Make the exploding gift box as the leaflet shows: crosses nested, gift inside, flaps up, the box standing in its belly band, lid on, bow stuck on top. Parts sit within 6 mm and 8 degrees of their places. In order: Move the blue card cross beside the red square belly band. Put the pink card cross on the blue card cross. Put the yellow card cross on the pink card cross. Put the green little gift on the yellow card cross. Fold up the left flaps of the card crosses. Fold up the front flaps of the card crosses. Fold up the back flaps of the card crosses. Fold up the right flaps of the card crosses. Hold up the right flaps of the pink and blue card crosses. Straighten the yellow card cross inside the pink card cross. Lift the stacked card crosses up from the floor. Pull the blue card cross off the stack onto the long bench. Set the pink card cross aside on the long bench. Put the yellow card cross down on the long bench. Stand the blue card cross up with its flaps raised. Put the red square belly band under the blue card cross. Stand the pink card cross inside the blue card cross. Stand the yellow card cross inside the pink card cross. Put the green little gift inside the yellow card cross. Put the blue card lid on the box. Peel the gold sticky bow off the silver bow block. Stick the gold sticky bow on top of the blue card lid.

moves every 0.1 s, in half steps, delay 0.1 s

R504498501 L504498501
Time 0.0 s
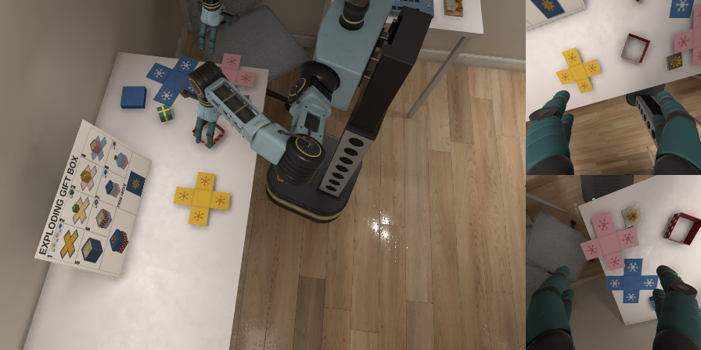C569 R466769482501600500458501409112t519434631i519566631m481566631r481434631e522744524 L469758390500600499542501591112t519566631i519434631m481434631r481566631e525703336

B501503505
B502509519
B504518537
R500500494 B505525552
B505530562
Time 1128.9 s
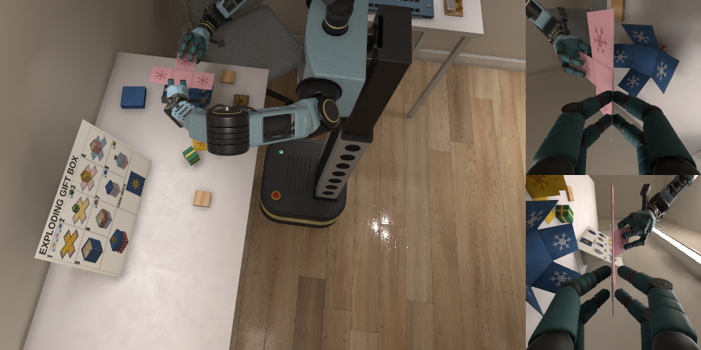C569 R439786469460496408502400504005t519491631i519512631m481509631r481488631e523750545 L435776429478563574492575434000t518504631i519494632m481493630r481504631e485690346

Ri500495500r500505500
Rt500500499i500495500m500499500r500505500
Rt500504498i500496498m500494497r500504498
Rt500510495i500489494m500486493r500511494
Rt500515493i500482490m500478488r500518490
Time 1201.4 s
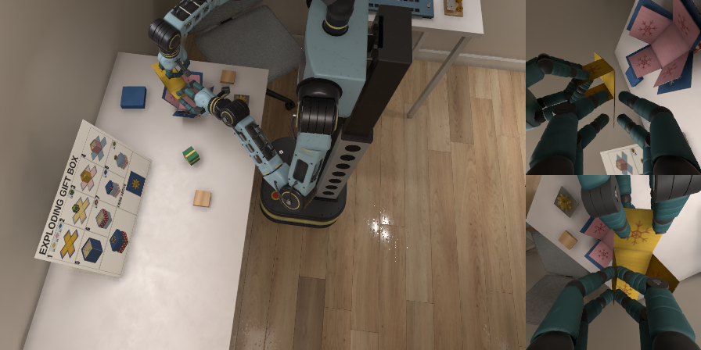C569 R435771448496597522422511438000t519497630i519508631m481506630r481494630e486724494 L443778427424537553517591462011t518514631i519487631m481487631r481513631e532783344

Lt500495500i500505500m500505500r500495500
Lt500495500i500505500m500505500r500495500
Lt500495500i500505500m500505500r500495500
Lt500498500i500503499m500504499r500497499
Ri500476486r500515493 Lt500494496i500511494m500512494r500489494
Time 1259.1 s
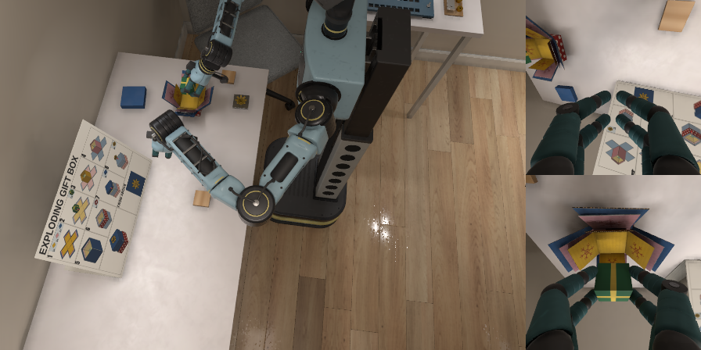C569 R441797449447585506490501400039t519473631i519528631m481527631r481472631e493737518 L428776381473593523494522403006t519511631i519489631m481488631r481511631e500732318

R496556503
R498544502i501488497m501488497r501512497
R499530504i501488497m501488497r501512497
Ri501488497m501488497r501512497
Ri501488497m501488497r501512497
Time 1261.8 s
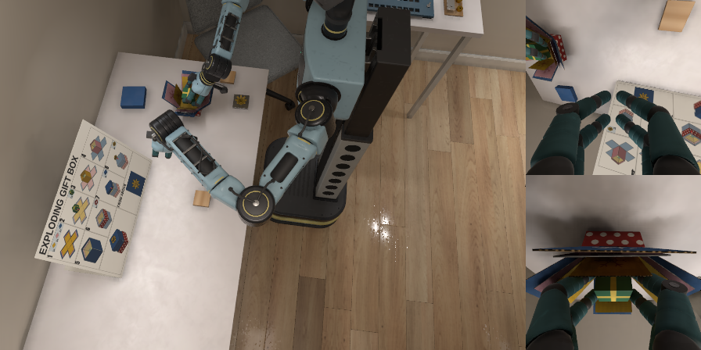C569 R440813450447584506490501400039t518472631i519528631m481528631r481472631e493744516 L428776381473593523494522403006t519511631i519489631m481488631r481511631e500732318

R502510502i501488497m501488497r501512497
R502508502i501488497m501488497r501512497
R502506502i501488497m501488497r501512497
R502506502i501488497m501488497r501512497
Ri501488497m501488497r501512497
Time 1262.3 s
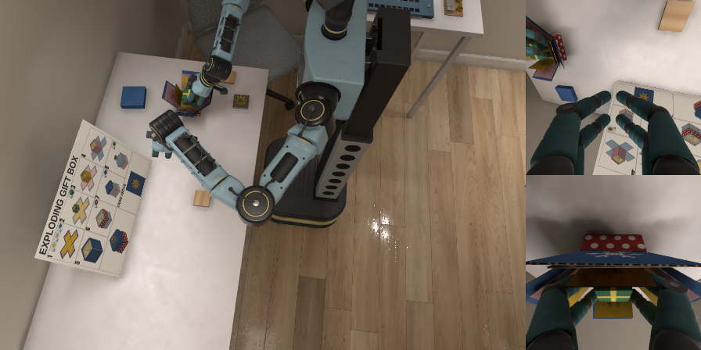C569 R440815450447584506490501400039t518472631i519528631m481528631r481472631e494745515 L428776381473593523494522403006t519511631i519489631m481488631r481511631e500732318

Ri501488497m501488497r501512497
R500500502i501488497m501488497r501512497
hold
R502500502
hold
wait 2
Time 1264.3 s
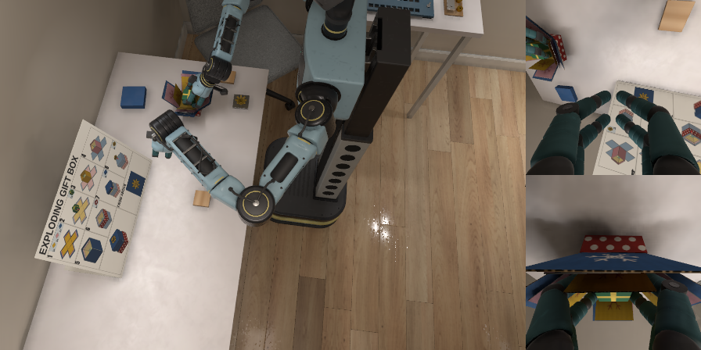C569 R440816450447584506490501400039t518472631i519528631m481528631r481472631e494745515 L428776381473593523494522403006t519511631i519489631m481488631r481511631e500732318

hold
hold
hold
hold
hold
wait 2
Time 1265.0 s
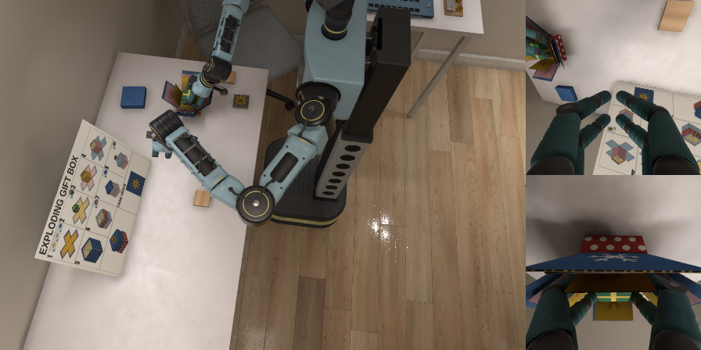C569 R440816450447584506490501400039t518472631i519528631m481528631r481472631e494745515 L428776381473593523494522403006t519511631i519489631m481488631r481511631e500732318

R502500502
hold
hold
R502502502
hold
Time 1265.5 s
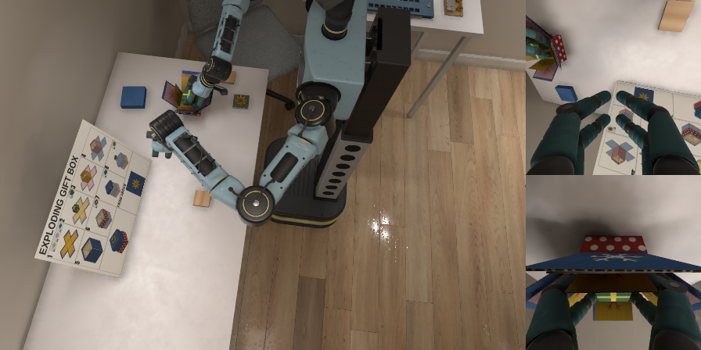C569 R440816450447584506490501400039t518472631i519528631m481528631r481472631e494745515 L428776381473593523494522403006t519511631i519489631m481488631r481511631e500732318

hold
hold
hold
hold
R502500502
hold
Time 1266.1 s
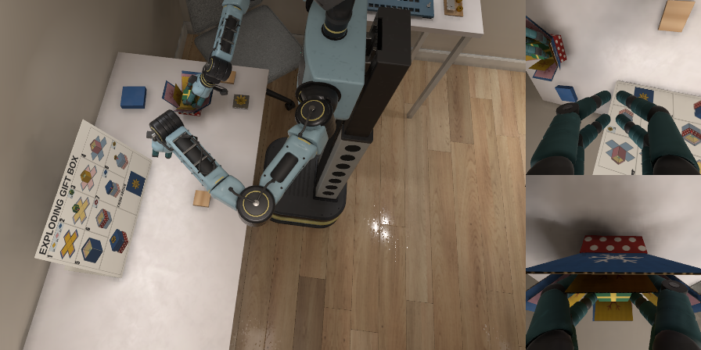C569 R440816450447584506490501400039t518472631i519528631m481528631r481472631e494745515 L428776381473593523494522403006t519511631i519489631m481488631r481511631e500732318

hold
Rt500505499i500492498m500493498r500507498
Rt500501500i500499500m500499500r500501500
Rt500498500i500502500m500502500r500498500
Rt500496500i500504500m500504500r500496500
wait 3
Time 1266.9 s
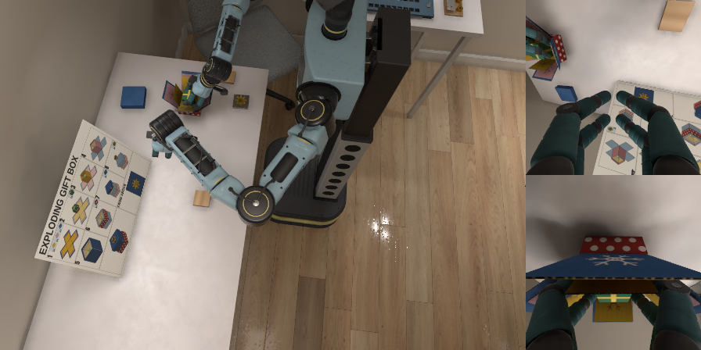C569 R440816450447584506490501400046t518469631i519531631m481531631r481469631e494746515 L428776381473593523494522403006t519511631i519489631m481488631r481511631e500732318

Rt500499500
hold
hold
Rt500499500
R502498502
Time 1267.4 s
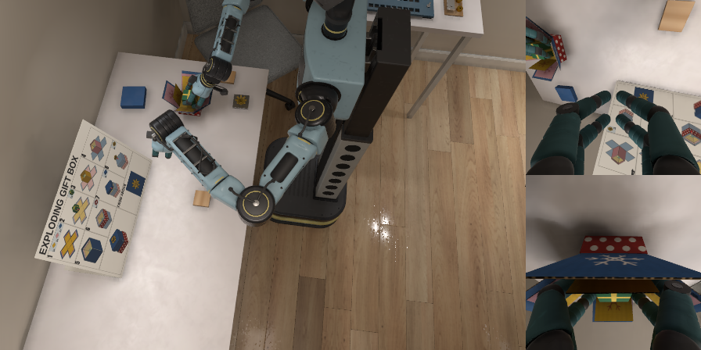C569 R440816450447584506490501400047t518468631i519531631m481532631r481468631e494745515 L428776381473593523494522403006t519511631i519489631m481488631r481511631e500732318

R502494502
R504486501
R506478501
R508472501
R508472499
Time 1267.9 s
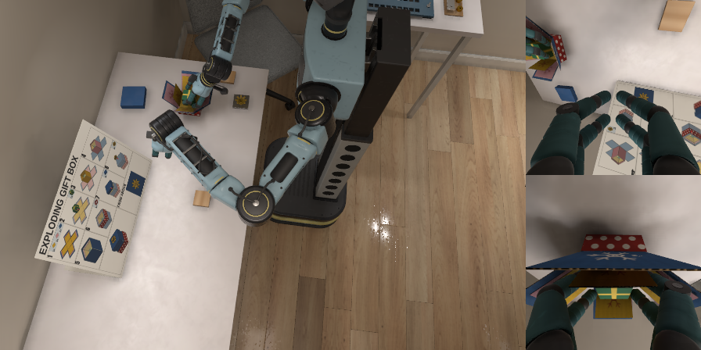C569 R440814450447584506490501400048t518468631i519532631m481532631r481468631e494745516 L428776381473593523494522403006t519511631i519489631m481488631r481511631e500732318

R504472499500500498500
R502472500499500492500
R498472500498500484500
R496472503497500476500
R492474503498498472500t501500500
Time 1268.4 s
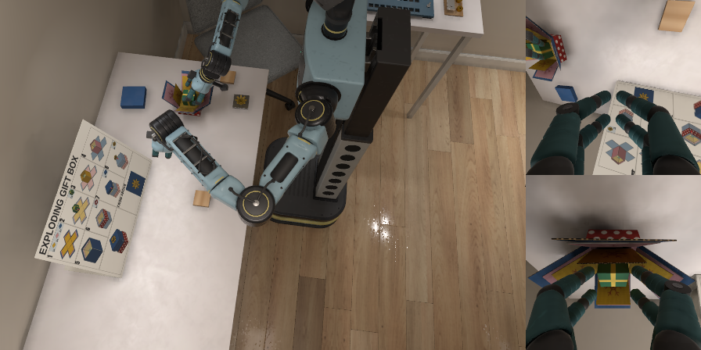C569 R441809450450586505490501400048t518468631i519532631m481532631r481468631e493742517 L428776381473593523494522403006t519511631i519489631m481488631r481511631e500732318

R492476503498498472500
R492482501496500470500
R494488501496500470500
R494494503496500470500
R494498503496500472500
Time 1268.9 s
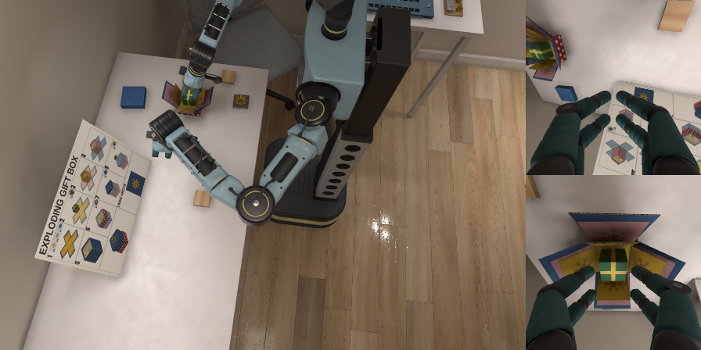C569 R439805450468595503491501400048t519468631i519532631m481532631r481468631e492740515 L428776381473593523494522403006t519511631i519489631m481488631r481511631e500732318

R494500503496500472500
R494500503498500470500
R494500503498500472500
R494500503498500474500
R496500503497500480500
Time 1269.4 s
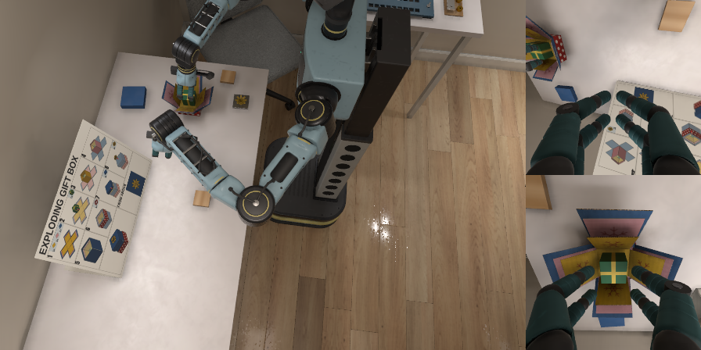C569 R438805450489599502491501400048t519468631i519532631m481532631r481468631e490740510 L428776381473593523494522403006t519511631i519489631m481488631r481511631e500732318

R499500504498500484500
R501500504499500490500
R503500504499500494500
hold
hold
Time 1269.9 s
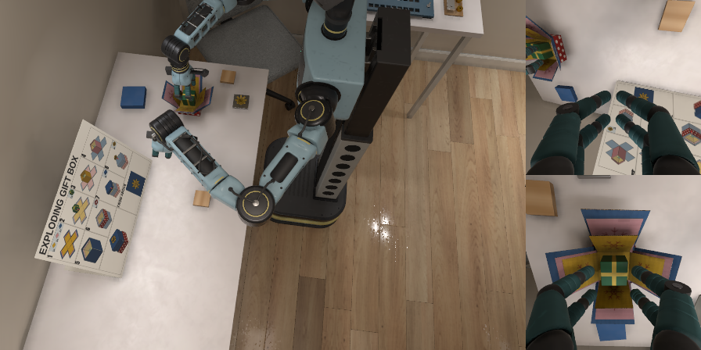C569 R437805451500600500491500400048t519468631i519532631m481532631r481468631e489740506 L428776381473593523494522403006t519511631i519489631m481488631r481511631e500732318

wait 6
R502500502t500505500i500495500m500495500r500505500
R502502502
R502504502t500505500
R502506502t500505500i500495500m500495500r500504500
Rt500505500i500495500m500495500r500504500
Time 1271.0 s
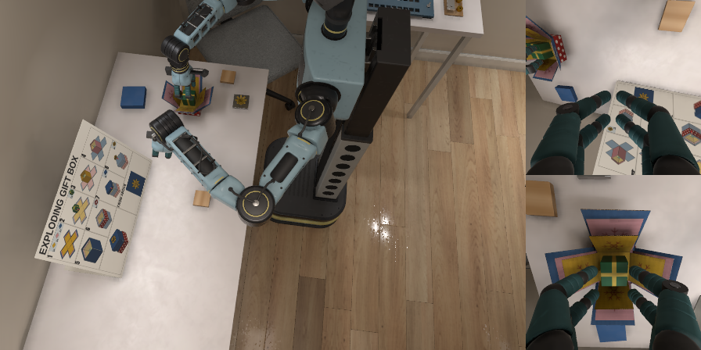C569 R437806451501600500491500400040t519472631i519528631m481528631r481472631e489741506 L428776381473593523494522403006t519511631i519489631m481488631r481511631e500732318

R502504502t500505500m500495500r500504500
R502504502t500505500i500496500m500495500r500504500
R502506500t500505500i500496500m500495500r500504500
R504506499t500505500i500496500m500495500r500504500
R504504499t500505500i500496500m500495500r500504500
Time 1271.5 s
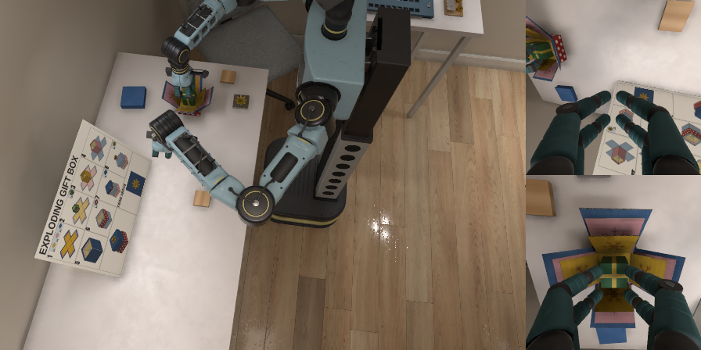C569 R437807450501600500491500400026t519480631i519522631m481521631r481477631e490741506 L428776381473593523494522403006t519511631i519489631m481488631r481511631e500732318

Rt500505500i500496500m500495500r500504500
R502502502t500505500i500496500m500496500r500504500
R502500502t500505500i500496500m500496500r500501500
Rt500505500i500496500m500496500r500498500
Rt500505500i500496500m500496500
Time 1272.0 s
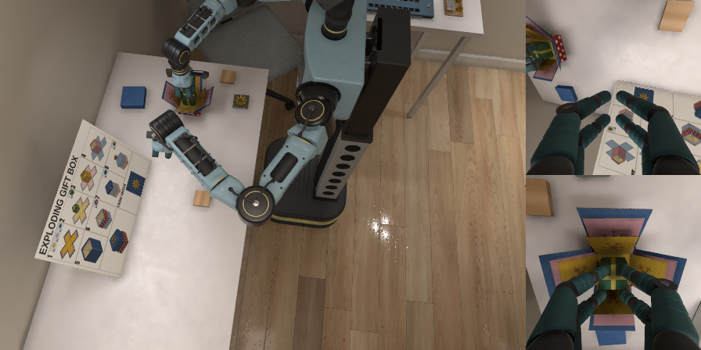C569 R438808450501600500491500400012t519488631i519516631m481515631r481483631e490742505 L428776381473593523494522403006t519511631i519489631m481488631r481511631e500732318

Rt500505500i500499500m500495500
Rt500505500i500502500m500496500
Rm500495500
R502500502m500495500
Rm500495500
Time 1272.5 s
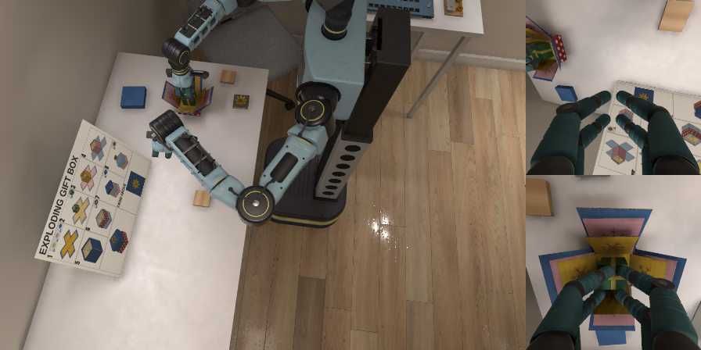C569 R438808450501600500491500400004t519495631i519515631m481509631r481480631e490742505 L428776381473593523494522403006t519511631i519489631m481488631r481511631e500732318

R502502502t500503499i500494499m500496498r500505499
Rt499500500i500498500m500498500r500502500
R502502502i500496500r500504500
R502502502i500497501r500503501
R504502499i500496500r500504500
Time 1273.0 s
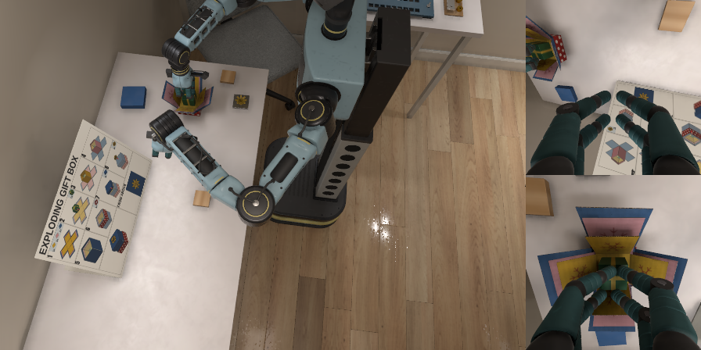C569 R438808450501600500491500400000t518496631i519513631m481504631r481483631e490742505 L428776381473593523494522403006t519511631i519489631m481488631r481511631e500732318

R504502499i500496500r500504500
R504502501i500495500r500505500
R502502502i500495500
R503502504i500495500r500504500
R502504502r500505500
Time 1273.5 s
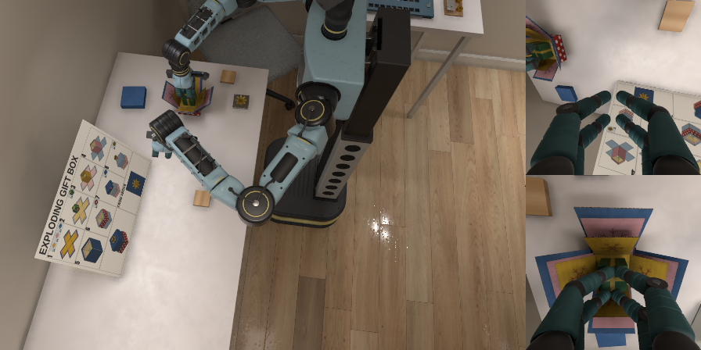C569 R438809450501600500491500400000t518495631i519508632m481504631r481489631e490742505 L428776381473593523494522403006t519511631i519489631m481488631r481511631e500732318

Rr500505500
R503506504r500505500
Rt501505498i500493497m500494498r500505498
R503508504t501510495i500485492m500486493r500513493
Rt500515492i500477487m500478487r500520488
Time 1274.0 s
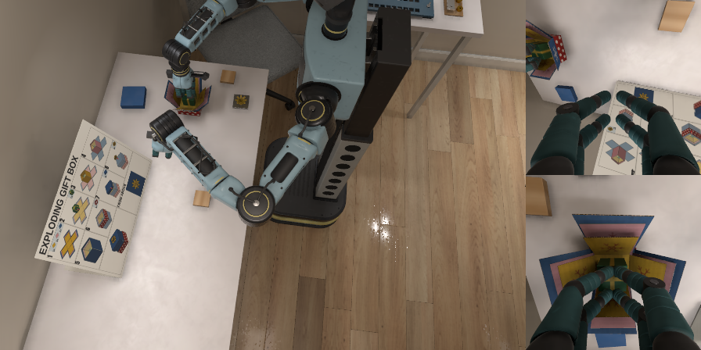C569 R438809450501600500491500400000t518494632i519507632m481505632r481492632e490742505 L428776381473593523494522403006t519511631i519489631m481488631r481511631e500732318

Rt500516491i500476486m500478486r500522487
R503506504t500515492i500477487r500521488
R505508503m500479487e498496498
hold
R502508502
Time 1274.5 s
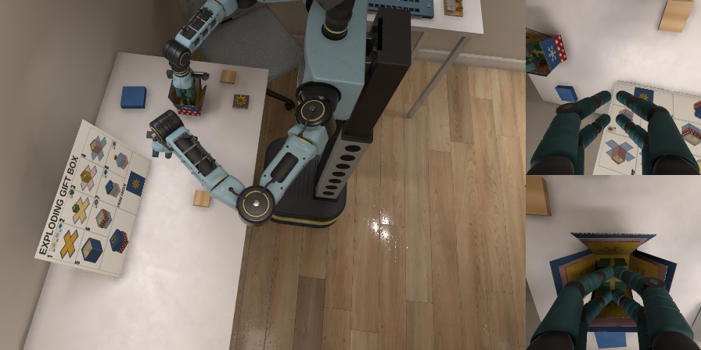C569 R438810450501600500491500400000t519495631i519506631m481503631r481493631e490742505 L428776381473593523494522403006t519511631i519489631m481488631r481511631e500733318

R502510502
hold
R502500502
hold
hold
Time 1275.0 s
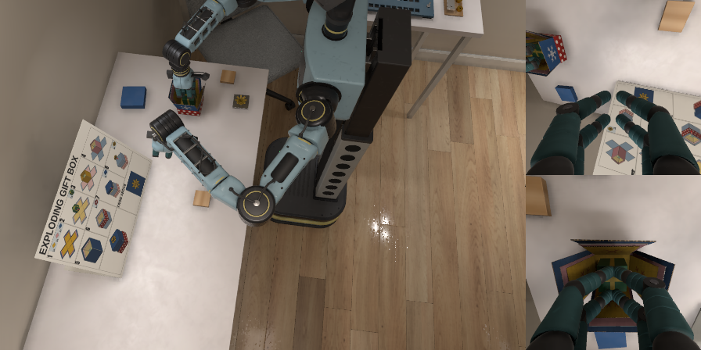C569 R438810450501600500491500400000t519495631i519505631m481503631r481493631e489742505 L428776381472593523494522403006t519511631i519489631m481488631r481511631e500733318

hold
R502500502
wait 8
R502502502
hold
R502504502
R502506502
hold
R502508502
R500510502
hold
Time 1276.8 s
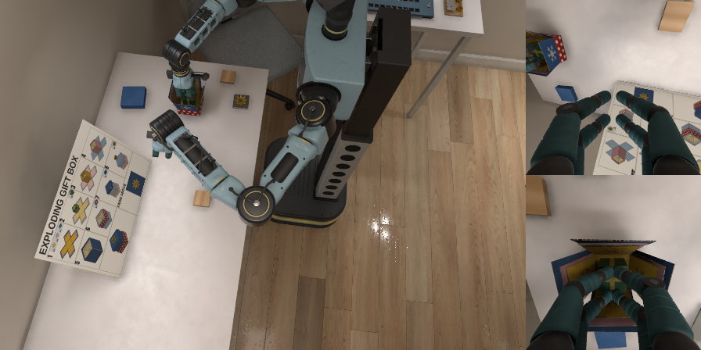C569 R438810450501600500491500400000t519495631i519505631m481503631r481493631e489742505 L429776381472593523494522403006t519511631i519489631m481488631r481511631e500733318

hold
R501512504
R503512504
R502514502
hold
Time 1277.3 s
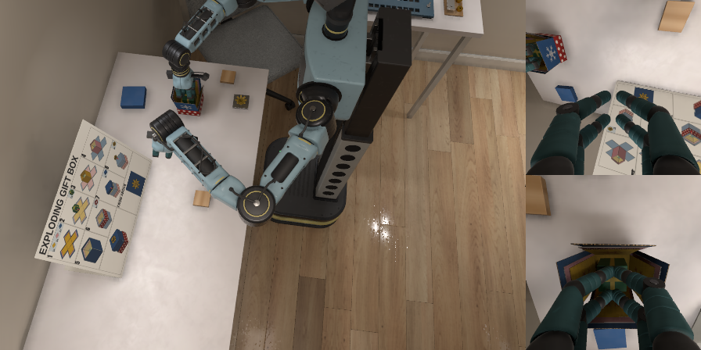C569 R438811450501600500491500400000t519495631i519506631m481503631r481493631e489742504 L429776381473593523494522403006t519511631i519489631m481488631r481511631e500733318

R504506499
R506502501
R504502501
R502504502
R502504502
